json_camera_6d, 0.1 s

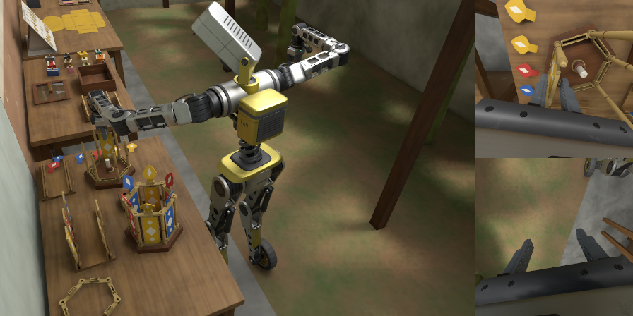R 300 -481 1990, -5 77 63, -62 47 -63, 77. L -622 -104 1753, -5 77 63, 22 63 -75, 22. Base. Camera 1233, 5 -77 -63
{"right": {"position": [0.300, -0.481, 1.990], "rotation": [0.786, 0.422, -0.453, -0.616, 0.471, -0.631], "gripper": 0.077}, "left": {"position": [-0.622, -0.104, 1.753], "rotation": [0.974, -0.101, 0.200, 0.219, 0.625, -0.749], "gripper": 0.022}, "base": [0.000, 0.000, 0.000]}

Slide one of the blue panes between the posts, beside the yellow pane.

{"right": {"position": [0.300, -0.481, 1.990], "rotation": [0.786, 0.422, -0.453, -0.616, 0.471, -0.631], "gripper": 0.077}, "left": {"position": [-0.621, -0.124, 1.738], "rotation": [0.974, -0.102, 0.200, 0.220, 0.625, -0.749], "gripper": 0.022}, "base": [0.000, 0.000, 0.000]}
